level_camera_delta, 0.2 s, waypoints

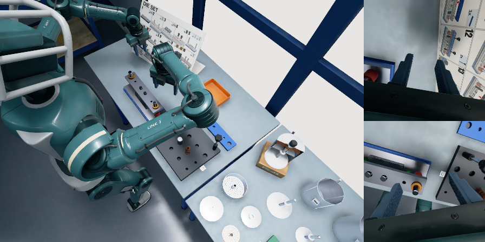R -65 754 569, -1 100 1, 91 1 -41, 82. L -218 840 884, 0 100 0, 80 0 60, 40. Base. Camera 1808, 0 88 48, 100 -1 0

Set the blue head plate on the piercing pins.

R577497473500578500500 L500501499500501500500 B500500500
